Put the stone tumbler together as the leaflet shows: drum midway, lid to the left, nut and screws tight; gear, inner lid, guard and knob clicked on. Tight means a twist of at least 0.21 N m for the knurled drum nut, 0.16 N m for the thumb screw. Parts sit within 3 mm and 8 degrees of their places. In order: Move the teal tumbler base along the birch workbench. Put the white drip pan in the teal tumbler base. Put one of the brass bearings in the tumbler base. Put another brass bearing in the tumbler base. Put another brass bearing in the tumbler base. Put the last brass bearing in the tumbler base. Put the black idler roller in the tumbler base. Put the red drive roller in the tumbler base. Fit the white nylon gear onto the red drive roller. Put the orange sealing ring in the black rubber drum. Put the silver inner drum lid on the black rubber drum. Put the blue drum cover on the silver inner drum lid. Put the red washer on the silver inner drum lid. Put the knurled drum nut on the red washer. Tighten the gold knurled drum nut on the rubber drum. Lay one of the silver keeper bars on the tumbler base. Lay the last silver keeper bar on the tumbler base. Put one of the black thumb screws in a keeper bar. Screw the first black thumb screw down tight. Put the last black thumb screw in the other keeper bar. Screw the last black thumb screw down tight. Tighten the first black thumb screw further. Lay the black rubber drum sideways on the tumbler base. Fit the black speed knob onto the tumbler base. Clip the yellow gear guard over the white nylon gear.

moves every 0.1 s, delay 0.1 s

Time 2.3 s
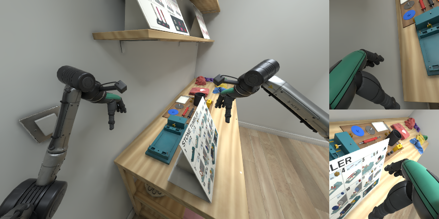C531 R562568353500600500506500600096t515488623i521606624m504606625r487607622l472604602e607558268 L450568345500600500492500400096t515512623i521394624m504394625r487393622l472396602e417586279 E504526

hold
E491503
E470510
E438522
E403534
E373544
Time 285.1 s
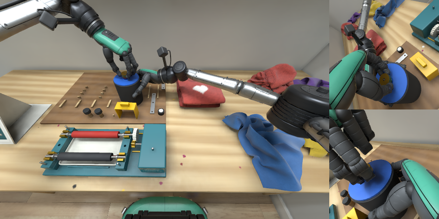C550 R462575343423545455450500586095t516490623i521601626m504599626r488597622l472594607e576547289 L462557342501600500403501523021t518471624i524438625m506433625r491459557l479460552e399524278 E500534

L501499500500472500500t500501500i499499500m500499500
L500499500500453500500t500501500i499498500m500498500r500500501
L500500500500445500500t499500499i500498500m500497500e469490468
L501500499500444500500t500500499i500498500m500496500
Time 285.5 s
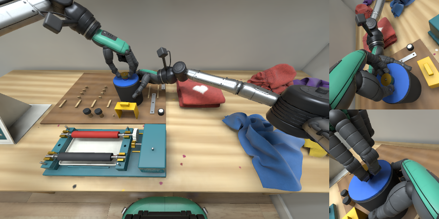C550 R461575342423545455449500586095t515490623i521600626m504599626r488597622l472594607e576547289 L462557342500600500402500480027t518476625i523435625m506432625r491460559l479460553e394523274 E500534

L501499499500445500500t500502499i500496500
L501499499500445500500i500497500m500499500
L501499500501445500500i500498500r500500501
L500500500501444500500t499501500i500497500r500500502l500500502e508481503
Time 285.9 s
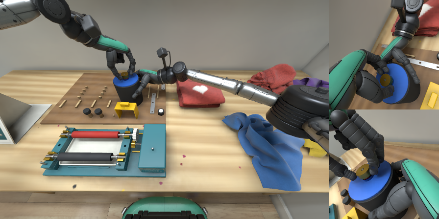C550 R461575342423545455449500586095t515490623i521600626m504599626r488597622l472594607e576547289 L463557342500600499443499418032t517477624i524431625m506429625r491460559l479460553e387518265 E500534

L500499500501443500500m500499500r499500504l501501503
L500499500500442501500t498501501r499500504
L500499500500441501500m500499501r500499503l500501502e537480528
L499500500499440501500i500499500r500500502l500500502
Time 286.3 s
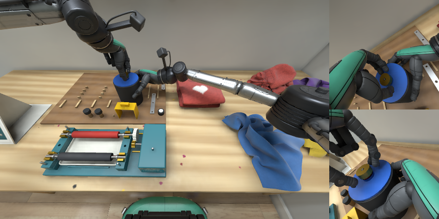C550 R461575342423545455449500586095t515490623i521600626m504599626r488597622l472594607e576547289 L463557342502600499529499404035t516479624i524429625m506428625r490460563l479461557e396509271 E500534

L499499500499441502500t499497500i500502500m500502500r500500503l500499503e546486529
L500499500499451502500t499494500i500504500m500505500
L501499499499466502500m500505500l500500501e531490514
L500499499499492501500t500495500i500504500m500505500e513486501
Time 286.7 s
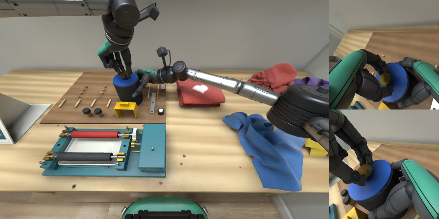C550 R461575342423545455449500586095t515490623i521600626m504599626r488597622l472594607e576547289 L462557342501600500580499440029t515475625i524431625m506430625r490460566l479461559e408505279 E500534

L500499499500516501500t500495500i500504500m500501500
L499499499500538500500t500495500i500499500m500500499
L499500499500552500500t500496499i500501500m500504499r500500499
L499500499500559500500t500491497i499504499m500508498r500500497l500499498
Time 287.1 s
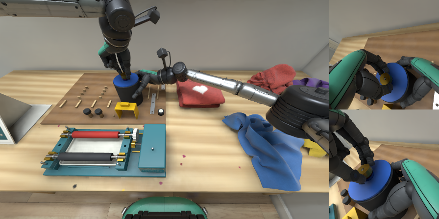C550 R461575342423545455449500586095t515490623i521600626m504599626r488597622l472594607e576547289 L463557342501600499560499420025t516471625i524433625m506430626r490460566l479461559e407503277 E500534

L499500499500560500500t500487495i499507498m500509497l501500497
L499500500500559500500r500500497l501499497e466520474
L499500500501558499500t499486496m500508497r500500497l501499498
L499499500501556499500r500500497l501500498
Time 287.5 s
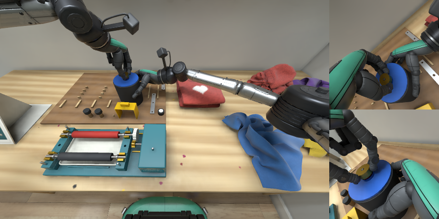C550 R461575342423545455449500586095t515490623i521600626m504599626r488597622l472594607e576547289 L463557342499600499472499404022t517471624i523436624m507433625r490460562l479460556e389512265 E500534

L499499501500553499500t498485496r500500497l500500498
L500499501500553499500
L500499501500554499500m499507498r500499497l500500498
L500499501500556499500
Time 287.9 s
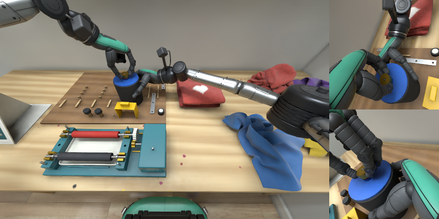C550 R462575342423545455449500586095t515490623i521600626m504599626r488597622l472594607e576547289 L462557341499600500414499448022t517472624i523436624m506433625r490460559l479460554e388519267 E500534

L500499502500558499500i500503500r500499498l500499498
L501499501500554498500
L502499501499544498500t496485496r499499499e531503526
Ri500470503r499494501 L502500500499525499500t498492498i500502499m500504499r500499500
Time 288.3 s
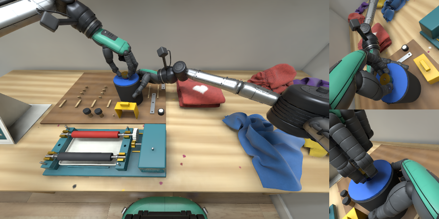C550 R462575343423545455450500586095t515490623i521600626m504599626r488597622l472594607e576547289 L462557342500600500401500517022t517471624i524436625m506433625r490459557l478459552e399523278 E500534

L502499501500499500500t500499500i500500499m500501500r500500501l500501500
L501500500500475500500t500501500i500499500m500499500
L500500500500455500500t499501500i500498500m500498500r500501500e470495473
L501500499499445500500t499500499i500497500m500497500
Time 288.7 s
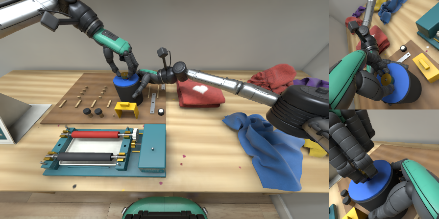C550 R462575342423545455449500586095t515490623i521600626m504599626r487597623l472594607e576547289 L462557342500600500400500502026t518475625i524435625m506433625r490459558l478460552e397523277 E500534

L501499499500444500500t500500499i500497500m500496500
L501499499500445499500t500503500i500495501m500496500r500500502l500500503
L501499500501447499500t499503500r500500504l501501503e490484484
L500499500501447500500i500497500
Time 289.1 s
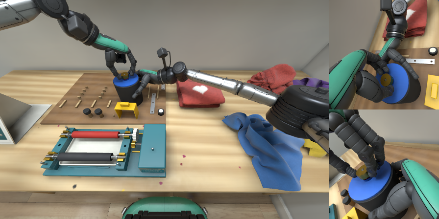C550 R461575342423545455449500586095t515490623i521600626m504599626r487597623l472594607e576547289 L463557342500600499434500425034t516478624i524429625m506428625r490459560l478460554e387518265 E500534

L500499500500446501500r499499504l501500504
L500499500500444500500i500499500r500500504l500500504
L500499500500442501500r500500503e526478520
L500499500501442501500r500500502l500500502
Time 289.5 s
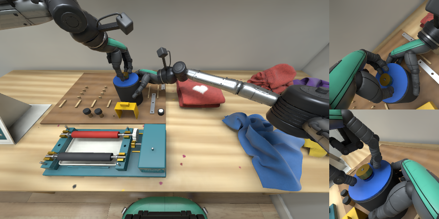C550 R461575342423545455449500586095t515490623i521600626m504599626r487597623l472594607e576547289 L463557342501600499494499400036t516479624i524428625m506428625r490459564l479461558e389513266 E500534

L500498500501458502500r500501502
hold
L499500500499495501500
L499500499
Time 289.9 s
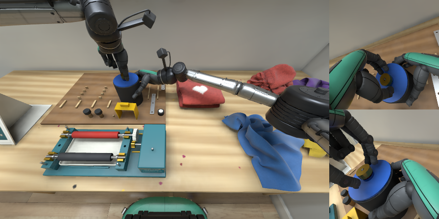C550 R461575342423545455449500586095t515490623i521600626m504599626r487597623l472594607e575547289 L463557342500600500540500408036t516479624i524428625m506428625r490460566l479461559e399507273 E500534

hold
L500499499500492500500
L500499500500470500500e524489513
L500500500500460501500
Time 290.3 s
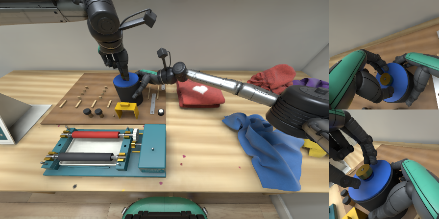C550 R462575342423545455449500586095t515490623i521600626m504599626r487597623l472594607e576547289 L463557342501600500555499417036t516479624i524428625m506428625r490460566l479461559e403506276 E500534

L501499500500472501500
hold
Rr501494501 L499499499500498500500
hold
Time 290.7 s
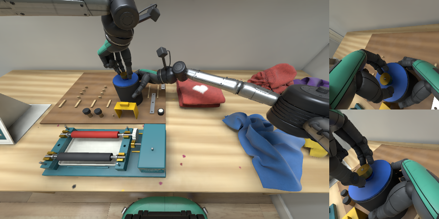C550 R461575342423545455449500586095t515490623i521600626m504599626r487597623l472594607e576547289 L462557342500600500574500433036t516479624i524428625m506428625r490460566l479461559e408504278 E500534

hold
L499500500
L497500500499500500500t499497500i500503500m500503500
Lt499495500i500505500m500505500
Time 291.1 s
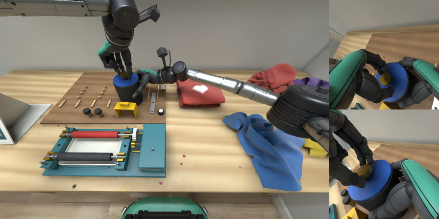C550 R461575342423545455449500586095t515490623i521600626m504599626r488597623l472594607e576547289 L462557342500600499574499433035t515478624i524429625m506428625r490460566l479461559e408504279 E500534

Li500505500
Lt500496500i500505500m501505500
Lt500496500i500505500m501505500
Lt500501500i500505500m500502500
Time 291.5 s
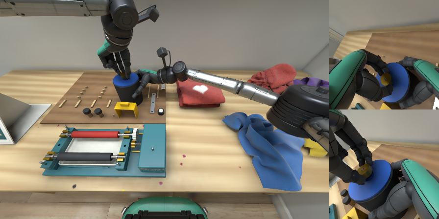C550 R461575342423545455449500586095t515490623i521600626m504599626r488597623l472594607e576547289 L462557342500600499574499433026t515474624i524434626m506433626r490460566l479461559e408504279 E500534

Lt501493498i499503499m499503498r500500499
Lt502484496i498506498m499507497r500500497l500500498
L501499499500503500500t502481495i498508497m500508497l501500497
L500499499500520500500t501486497i499506498m500506498r500500497
L500499499500538500500i499508498m500507498r500500497l501499497
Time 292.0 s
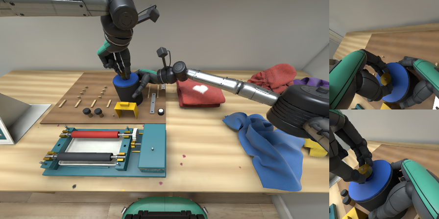C550 R461575342423545455449500586095t515490623i521600626m504599626r488597623l472594607e576547289 L462557342500600499567499426023t515472624i523435625m506434625r490460563l479461557e406504277 E500534

L499499499500547500500t501486496m500508497r500500497e465509477
L499500500500549499500t501485496r500500497l500500498
L500500500500550499500t501483495i499509497m500509497r500500497l500500498
L500499500500547499500t501480494i499510497m500510497l500500498
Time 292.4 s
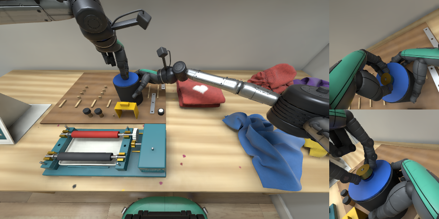C550 R461575342423545455449500586095t515490623i521600626m504599626r488597623l472594607e576547289 L462557342499600498506498400022t516472624i524435625m506435625r490460560l479460554e393510269 E500534

L500499500501531499500i499510497r500499498l500499498e486510488
Lm500510496
Lt501479493r500499499l500499499
hold
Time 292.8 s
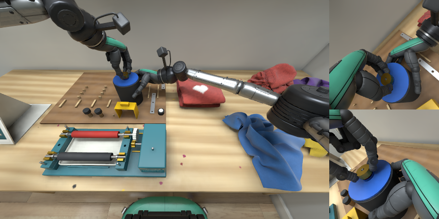C550 R461575342423545455449500586095t515490623i521600626m504599626r488597623l472594607e576547289 L462557342500600499479499402022t515473624i524436625m506435625r491459557l479459552e389512265 E500534

Lr499499499l500499499
L500500500500510500500
L500500500499527500500
L500500499499539500500r500498499
L500500499500544499500
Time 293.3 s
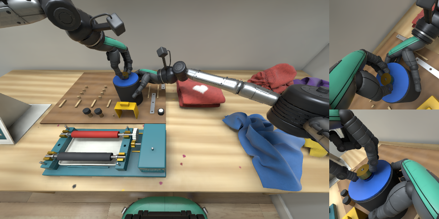C550 R461575342423545455449500586095t515490623i521600626m504599626r488597623l472594607e576547289 L462557342499600498457498410022t515473624i524436625m506435625r490459557l478458551e387515264 E500534

L500499500500545499500e501511505
L500499500500545499500
Rt499539501i499470503r500495501 L500499500500546499500
L500499500500546499500
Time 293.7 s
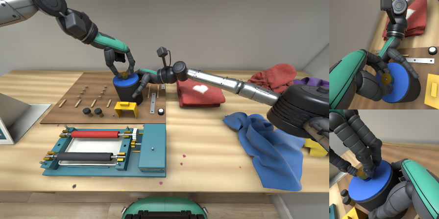C550 R461575342423545455449500586095t515490623i521600626m504599626r488597623l472594607e576547289 L462557342499600499417499445022t516473624i524436625m506435625r490457556l478458551e388519266 E500534

L501499500500536499500e517504518
L501499499500519499500t499479493
L501499499500506500500
hold
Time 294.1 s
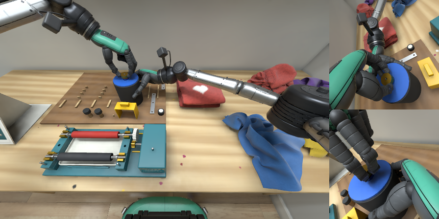C550 R461575342423545455449500586095t515489623i521600626m504598626r488597623l472594607e576547289 L462557342501600499401501490022t517473624i524436625m506436625r490457556l478458551e394522273 E500534

hold
L501499499500496501500t499489497i499505498m500504498
L501499499500490501500t500499500i500501500m500501500
L500499499500475501500t500501500i500499500m500499500
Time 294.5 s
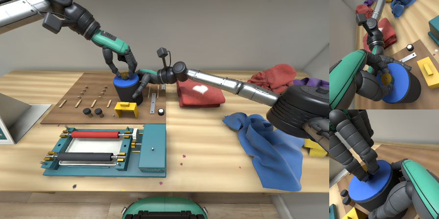C550 R461575342423545455449500586095t515489623i521600626m504598626r488597623l472594607e576547289 L462557342500600499401500486023t516474624i524436625m506435625r490457556l478458551e393521272 E500534

L500500499500460501500t501501500i500498500m500498500
L500500499500452501500t501501500i500497500m500498500e484488479
L500499499501450500500t501502500i500497500m500497500
L500499500501450500500t500504500i500494500m500495500r500502503l500501503
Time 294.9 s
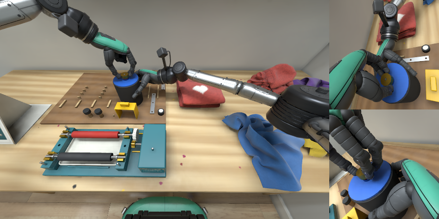C550 R461575342423545455449500586095t515489623i521600626m504598626r488597623l472594607e576547289 L462557342499600498417499444027t516476624i524434625m506433625r490457556l478458551e388519267 E500534

L500499500501450501500t499503500r500503504e503482497
L500499500500450501500i499497500m500497500r500500505l501502506
L500499500501450501500t499500500r500500503l500501503
L500500500500449501500l500500503
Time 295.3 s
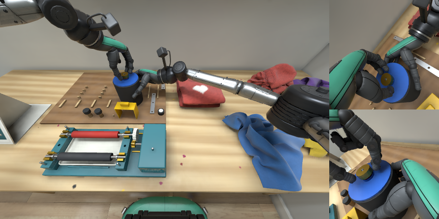C550 R461575342423545455449500586095t515489623i521600626m504598626r488597623l472594607e576547289 L462557342500600498472498404036t516479624i524428625m506428625r490459560l478460555e388512265 E500534

L500499500500449501500r500500502l500500502e531479522
L500499500500450502500r500500502
L500499500500453502500r500500502
L500500499500469502500r500500502l501500501
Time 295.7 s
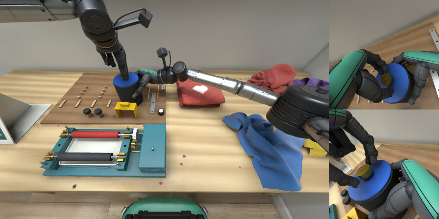C550 R461575342423545455449500586095t515489623i521600626m504598626r488597623l472594607e576547289 L462557342501600499548499412036t515479624i524428625m506428625r490459563l478460558e402505275 E500534

L500500499500487501500
hold
Lt500497500i500502500m500503500r500501501l500501501
Lt500495500i500504500m500505500r500501501
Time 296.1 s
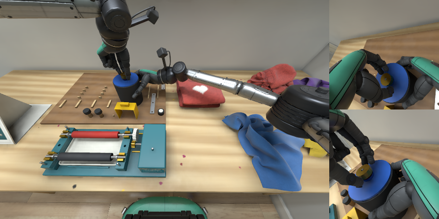C550 R461575342423545455449500586095t515489623i521600626m504598626r488597623l472594607e576547289 L462557342500600500564500423036t515479624i524428625m506428625r490459565l479460559e405504277 E500534

Lt500495500i500504500m500505500
Lt500495500i500504500m500505500
Lt500496500i500504500m500505500
Lt500501500i500504500m500500499
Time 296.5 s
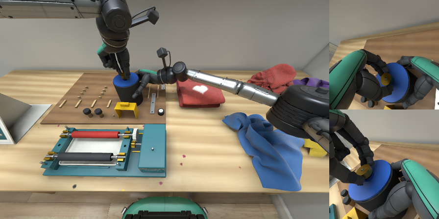C550 R461575342423545455449500586095t515489623i521600626m504598626r488597623l472594607e576547289 L462557342500600499564499423025t515474625i524433625m506433626r490460566l479461560e405504277 E500534

L500499500500503500500t500499499i501500500m500501499
L500500500499518500500t500490497i500503499m500505498r500500499l500500499
L500500499499535500500t501482495i499506498m500509497r500500497l501500497e473506482
L499499499500544499500t501480495i498508498m500510497
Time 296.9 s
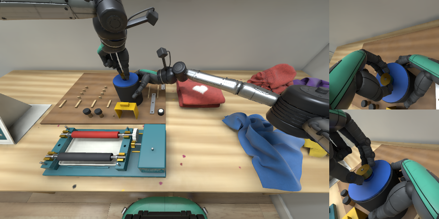C550 R461575342423545455449500586095t515489623i521600626m504598626r488597623l472594607e576547289 L462557342499600498544498410023t517473624i524435625m506434625r490460564l479461559e400505274 E500534

L499499500501546499500t500479494i498509498m500510497r500500497l501499497
L500499500500547499500t498479493i499510497m499510496r500500497l501500497
L500499500500548499500r500500497l501500498e478516482
L500500500500548499500t496479494m500509497r500500497l500500498
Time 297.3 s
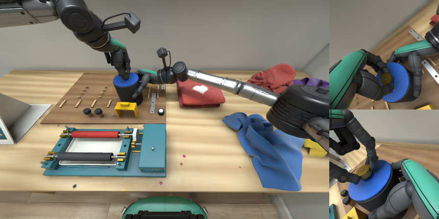C550 R461575342423545455449500586095t515489623i521600626m504598626r488597623l472594607e576547289 L462557342499600498489498401021t519471624i524435625m505435625r490460561l479461555e391510267 E500534

L500499500501544499500
L500499500501529499500t493480493r500499497l500500498
hold
L501499500
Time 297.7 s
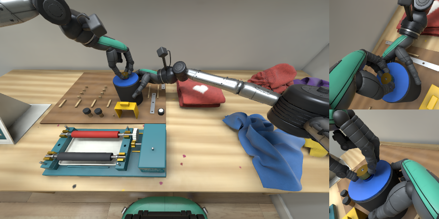C550 R462575342423545455450500586095t515489623i521600626m504598626r488597623l472594607e576547289 L462557342500600499443499418020t521471624i524435625m505436625r491459558l479461553e387515264 E500534

Lt490480493r499499499l500499499
hold
L501499500500499500500t494490498i499505499m501504499
L501499500500495500500t501500500i500500501m500501500r501501500l500501501
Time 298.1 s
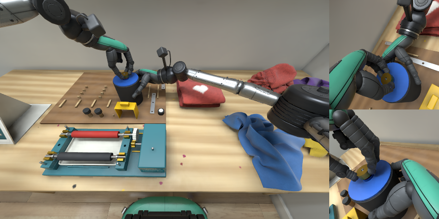C550 R462575342423545455450500586095t515489623i521600626m504598626r488597623l472594607e576547289 L462557342500600499444499417021t521472624i524435625m505436625r490458557l479460552e387516264 E500534

L501499500500494500500t494495499i499501500m501501500r500501509l500501507
Lt494488497i499504499m501504498r500501506l501500505
Lt495483495i499506498m501506497r499499501l500499501
Lt497483495m500507497r500500497l501499498
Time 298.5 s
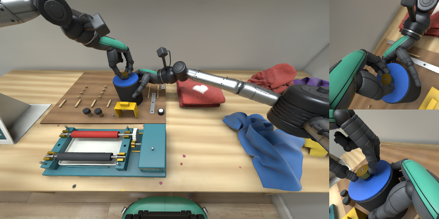C550 R461575342423545455450500586095t515489623i521600626m504598626r488597623l472594607e576547289 L462557342500600499448499414022t520473625i523435625m506435625r490460563l479461557e387515264 E500534

Lr500500497l501499498
L500498500r500499497l501499498
L500497500r500499497l500500498
L500496500
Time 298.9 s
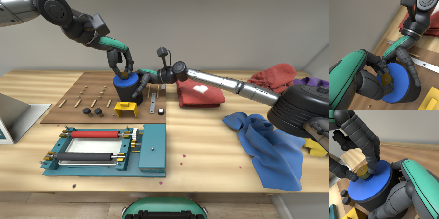C550 R461575342423545455450500586095t515489623i521600626m504598626r488597623l472594607e576547289 L462557342500600499448499414022t520472624i524435625m505435625r490459559l479459554e387515264 E500534

Lr500499498l500500498
hold
hold
L500499499
L500501499t498488497i499504499m500506498r500499499l500499499
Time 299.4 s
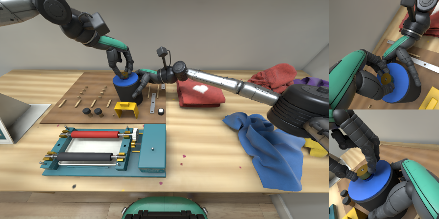C550 R461575342423545455449500586095t516489623i521600626m504598626r488597623l472594607e576547289 L462556342500600499448499414022t520472624i524435625m505435625r490458557l478459552e387515264 E500534

Lt499496499i500501499m500502499r500499500l500499500
L500501500t500501500i500499500m500499500r500501500l500500501
Lt500501500i500499500m500498500r500501500l500501501
L500501500t499502500i500498500m500498500
Lt499502500i500497500m500497500
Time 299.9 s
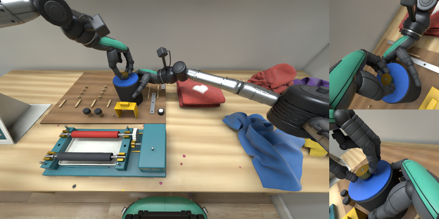C550 R461575342423545455449500586095t515489623i521600626m504598626r488597623l472594607e576547289 L462557342500600499448499415025t521474625i524434625m505433625r490458556l478459552e387515264 E500534

Lt498505500i500494500m500495500r500500502l501500501
L500497499t497505500i500494500m501494500r500501504l500500503e501496499
L500493499t496504500m501496500l500501503e501494499
L500484500r500501506
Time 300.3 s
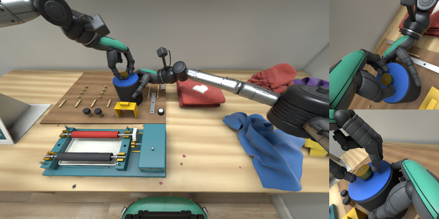C550 R461575342423545455449500586095t515489623i521600626m504598626r488597623l472594607e576547289 L462556342500600499448499415036t518479625i524428625m506428625r490459559l478460554e387515264 E500534

L500478500t498500500l500500502
L500477499r500500504l501500502
L500481499
L500489499r500500502l500500502
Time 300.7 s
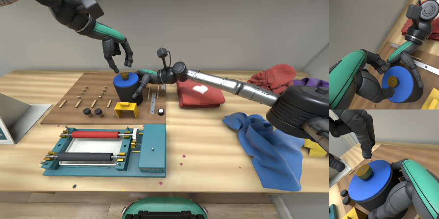C550 R461575342423545455449500586095t515489623i521600626m504598626r488597623l472594607e576547289 L462549342500600499448499415038t516480625i524427625m506427625r490460565l478460557e388513264 E500534

Ll500500502
hold
Lt499500500l501501501
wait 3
L500499499
hold
hold
L500499500
